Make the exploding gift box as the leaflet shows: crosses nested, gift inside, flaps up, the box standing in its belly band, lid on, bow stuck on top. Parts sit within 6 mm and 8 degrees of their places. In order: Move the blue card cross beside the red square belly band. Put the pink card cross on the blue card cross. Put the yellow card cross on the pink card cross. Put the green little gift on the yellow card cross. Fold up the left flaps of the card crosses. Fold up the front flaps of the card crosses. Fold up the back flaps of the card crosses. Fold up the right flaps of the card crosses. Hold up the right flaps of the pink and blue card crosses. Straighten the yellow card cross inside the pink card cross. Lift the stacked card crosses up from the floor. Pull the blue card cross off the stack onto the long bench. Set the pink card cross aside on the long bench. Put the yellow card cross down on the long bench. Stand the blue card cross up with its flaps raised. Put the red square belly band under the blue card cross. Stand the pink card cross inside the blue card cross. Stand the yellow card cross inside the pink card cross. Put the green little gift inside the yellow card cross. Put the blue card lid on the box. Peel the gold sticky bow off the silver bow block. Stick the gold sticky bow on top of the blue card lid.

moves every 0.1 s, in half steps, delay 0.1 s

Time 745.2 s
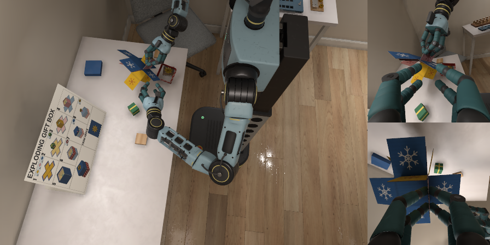C569 R466774430443569454570511430000t519494629i519505630m481507630r481496630e517696517 L470768393487530595593535502025t518521631i519479631m481479631r481521631e540744298

R489492508511472494500 L505498520488506534500
R489496508511472494500 L505498520488506534500
R489494506511474494500 L507498519486506534500
R487494506511474494500 L506500517487506536500
R487494508512474496500 L506498517486506534500
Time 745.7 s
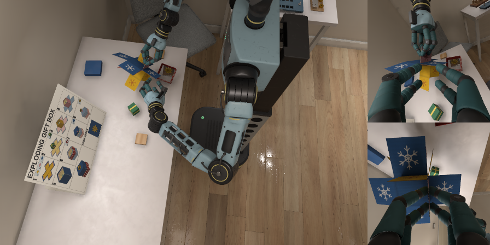C569 R463773431456574450583513446000t519494629i519505630m481507630r481496630e515685513 L471768397483534592582557494025t518521631i519479631m481479631r481521631e540743299

R489496510510476497500e489446449 L506498515488504532500
R491496509510480497500e494468469 L506498513492504527500e491498495
R491494507508482497500t500518490i500470479e498490486 L506498513491504523500
R490494503508480497500 L504498516491504525500
R492494503508478497500 L504500518490504530500
